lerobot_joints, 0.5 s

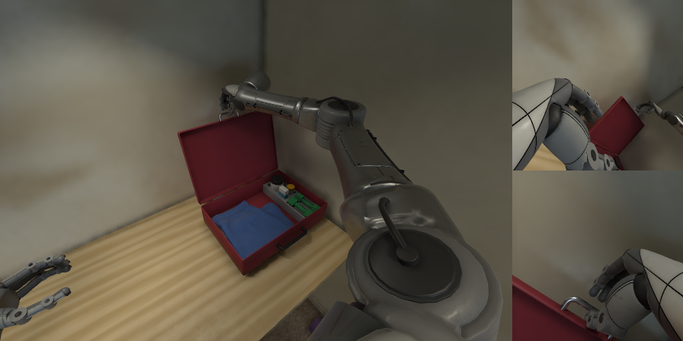R joints 70 67 -65 62 67 -28 28, 879 -560 1271, 43 -3 -90, 90 -7 44, 22, tips 16 33 134, 25 70 135, 6 71 135, -11 71 132. L joints 36 66 -60 126 104 13 48, 555 90 1169, -7 -100 0, -100 7 -3, 59, tips 12 -13 134, 25 -88 136, 7 -88 135, -11 -89 132. Torso joints 884. Base. Head -41 36. Camera 123 -59 1599, 61 -54 -58, -66 -75 0
{"right_j1.pos": 69.6, "right_j2.pos": 67.4, "right_j3.pos": -65.4, "right_j4.pos": 61.9, "right_j5.pos": 67.2, "right_j6.pos": -28.5, "right_j7.pos": 27.8, "right_grip.pos": 21, "right_thumb_x.pos": 15.6, "right_thumb_y.pos": 32.6, "right_thumb_z.pos": 133.8, "right_index_x.pos": 24.8, "right_index_y.pos": 70.4, "right_index_z.pos": 135.2, "right_middle_x.pos": 6.3, "right_middle_y.pos": 71.3, "right_middle_z.pos": 134.9, "right_ring_x.pos": -11.4, "right_ring_y.pos": 71.0, "right_ring_z.pos": 131.7, "left_j1.pos": 36.0, "left_j2.pos": 66.2, "left_j3.pos": -59.6, "left_j4.pos": 126.2, "left_j5.pos": 103.6, "left_j6.pos": 12.8, "left_j7.pos": 47.7, "left_grip.pos": 57, "left_thumb_x.pos": 12.4, "left_thumb_y.pos": -13.2, "left_thumb_z.pos": 134.3, "left_index_x.pos": 25.0, "left_index_y.pos": -88.4, "left_index_z.pos": 135.5, "left_middle_x.pos": 6.7, "left_middle_y.pos": -88.5, "left_middle_z.pos": 135.4, "left_ring_x.pos": -11.1, "left_ring_y.pos": -88.8, "left_ring_z.pos": 131.5, "t1.pos": 884.2, "forward.pos": 0.0, "left.pos": 0.0, "turn_left.pos": 0.0, "pan.pos": -41.3, "tilt.pos": 35.5}

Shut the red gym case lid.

{"right_j1.pos": 69.1, "right_j2.pos": 65.9, "right_j3.pos": -65.5, "right_j4.pos": 59.7, "right_j5.pos": 67.2, "right_j6.pos": -27.1, "right_j7.pos": 26.8, "right_grip.pos": 23, "right_thumb_x.pos": 14.9, "right_thumb_y.pos": 30.9, "right_thumb_z.pos": 134.2, "right_index_x.pos": 24.8, "right_index_y.pos": 71.1, "right_index_z.pos": 134.8, "right_middle_x.pos": 6.3, "right_middle_y.pos": 70.8, "right_middle_z.pos": 134.9, "right_ring_x.pos": -11.4, "right_ring_y.pos": 70.9, "right_ring_z.pos": 131.7, "left_j1.pos": 36.0, "left_j2.pos": 66.2, "left_j3.pos": -59.6, "left_j4.pos": 126.2, "left_j5.pos": 103.6, "left_j6.pos": 12.8, "left_j7.pos": 47.7, "left_grip.pos": 57, "left_thumb_x.pos": 12.8, "left_thumb_y.pos": -13.0, "left_thumb_z.pos": 134.4, "left_index_x.pos": 25.0, "left_index_y.pos": -88.3, "left_index_z.pos": 135.5, "left_middle_x.pos": 6.6, "left_middle_y.pos": -88.5, "left_middle_z.pos": 135.3, "left_ring_x.pos": -11.1, "left_ring_y.pos": -89.0, "left_ring_z.pos": 131.5, "t1.pos": 884.2, "forward.pos": 0.0, "left.pos": 0.0, "turn_left.pos": 0.0, "pan.pos": -41.2, "tilt.pos": 35.5}
